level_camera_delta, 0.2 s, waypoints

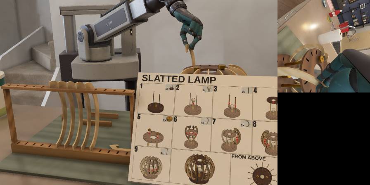R 179 187 1129, -20 88 -44, 89 -2 -46, 0, tips 15 40 121, 23 56 121, 6 55 122, -8 29 64, -17 31 57. Base. Camera 1412, -1 30 95, 100 3 0

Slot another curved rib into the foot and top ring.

R535497505500507500500t500509496i499496499m499495498r500500499l500500501 B500500500
